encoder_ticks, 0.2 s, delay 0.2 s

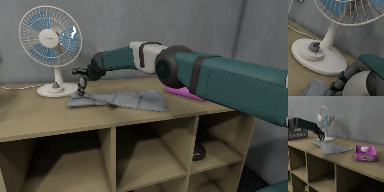R joints -20 78 25 25 21, 859 324 712, 20 30 -93, 97 6 22, 0, tips 12 45 123, 20 44 123, 3 58 126. Torso joints 399. Camera 14 336 993, 88 -34 -34, -35 -94 4
1817,2930,2337,2330,2282,0,12,45,123,20,44,123,3,58,126,399

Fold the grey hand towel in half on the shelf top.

1824,2958,2325,2213,2273,25,16,24,124,21,67,125,4,67,125,399
